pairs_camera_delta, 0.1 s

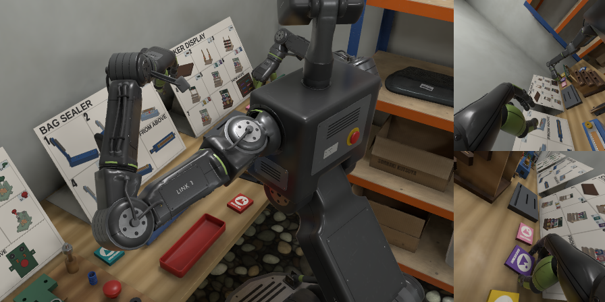R 144 -216 1838, -1 80 60, -77 38 -51, 28, tips 16 17 124, 14 76 125, 6 43 67, -10 40 60, -21 40 54. L -144 -161 1132, -3 41 91, -32 86 -40, 22, tips 15 -28 124, 24 -65 126, 6 -65 125, -10 -40 66, -21 -39 60. Base. Camera 946, 0 -80 -60

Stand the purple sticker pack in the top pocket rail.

R: position x=+0 y=-9 z=-7 grip=-15 thumb thumb_x=+2 thumb_y=+16 thumb_z=-3 index index_x=+2 index_y=-15 index_z=-3 middle middle_x=+0 middle_y=+0 middle_z=-3 ring ring_x=+0 ring_y=+1 ring_z=-3 little little_x=+0 little_y=+0 little_z=-1 | L: position x=+0 y=+0 z=+0 grip=+1 thumb thumb_x=+0 thumb_y=+0 thumb_z=+1 index index_x=+0 index_y=+0 index_z=+0 middle middle_x=+0 middle_y=+0 middle_z=+0 little little_x=-1 little_y=+0 little_z=-1
